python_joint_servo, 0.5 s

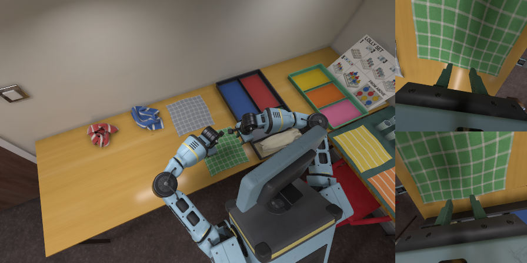R joints 140 30 -100 100 -77 86 -22, 517 -120 881, 0 0 -100, 100 0 0, 40. L joints 140 25 -100 96 -77 85 -21, 525 93 878, 0 0 -100, -100 0 0, 40. Torso joints 292. Base. Camera 172 353 1943, 41 -22 -89, -41 -91 4
right.servo_j([2.452, 0.524, -1.753, 1.744, -1.341, 1.493, -0.385])
right.gripper.move(0.040)
left.servo_j([2.443, 0.441, -1.754, 1.675, -1.337, 1.486, -0.369])
left.gripper.move(0.040)
torso.move(0.292)
base.move(0.000, 0.000, 0.000)

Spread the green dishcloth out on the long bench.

right.servo_j([2.391, 0.521, -1.782, 1.755, -1.403, 1.441, -0.370])
left.servo_j([2.384, 0.449, -1.778, 1.693, -1.386, 1.435, -0.359])
